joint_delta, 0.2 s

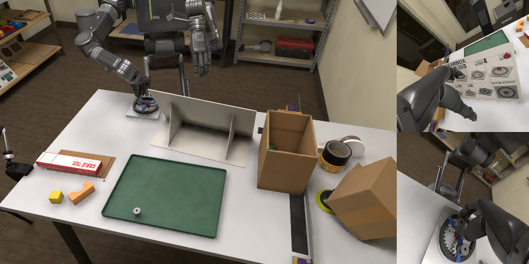R joints 69 31 -70 74 102 -104 -109, 446 -163 77, 0 0 -100, -89 47 0, 18, tips 15 30 124, 24 63 126, 7 63 125, -10 42 57, -22 41 52. L joints 70 -1 -22 79 11 -107 23, 621 83 305, 0 0 -100, -100 0 0, 96, tips 15 12 123, 21 -106 124, 4 -106 125, -13 -107 122, -28 -104 102. Torso joints 260. Base. Camera 1615 -94 871, -72 14 -67, 17 98 2

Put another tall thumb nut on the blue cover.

R497497499494497503495485t501509498i499496499m499497499r500500500l500500500 B500500500
